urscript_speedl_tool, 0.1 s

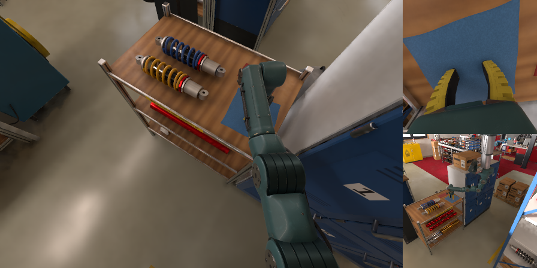R 206 644 348, 0 100 0, 46 0 89, 53. Base. Camera 1492, 0 93 36, 100 0 0

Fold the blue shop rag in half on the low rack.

speedl(in_tool([0.036, 0.026, 0.000, 0.00, 0.01, 0.17]), a=5)
rq_move(110)
set_base([0.000, 0.000, 0.00])
